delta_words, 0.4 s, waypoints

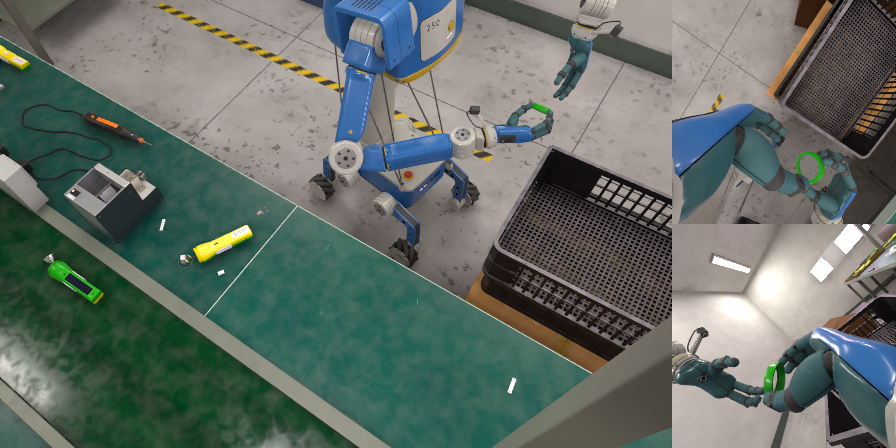R 496 1107 997, 71 -9 70, 69 -12 -71, 43, tips 15 16 124, 21 76 125, 4 73 125. L 552 1075 1051, -60 46 -66, -41 -88 -24, 71, tips 15 -4 124, 21 -90 125, 4 -90 125. Base. Camera 2023, -4 86 51, 100 5 0

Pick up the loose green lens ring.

R near 1 tipaway 0 close 15t502519497i500492499m501489496 L left 36 down 17 near 34 tipaway 7 ccw 5 tipright 10 close 1t500500500i500501500m500500499 B500500500
